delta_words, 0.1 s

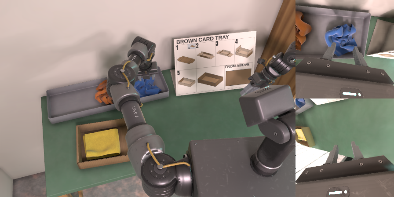R 434 1044 828, -50 86 -5, 81 49 33, 41. L -29 1085 968, 3 96 28, 99 -5 9, 54. Base. Camera 1203, -2 79 61, 100 2 0

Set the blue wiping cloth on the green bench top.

R right 0 L right 11 down 11 away 5 tipaway 0
